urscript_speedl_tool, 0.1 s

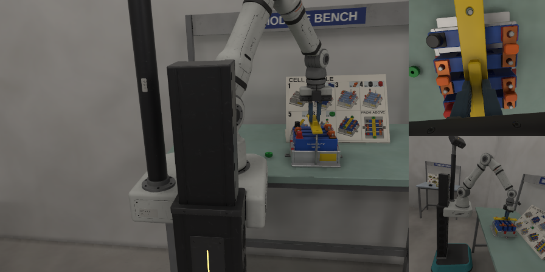R 395 379 1302, 0 100 0, 98 0 -18, 15. Base. Camera 532, -2 31 95, 100 6 0

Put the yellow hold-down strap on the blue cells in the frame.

speedl(in_tool([-0.002, -0.003, 0.025, 0.00, 0.00, 0.00]), a=5)
rq_move(255)
set_base([0.000, 0.000, 0.00])
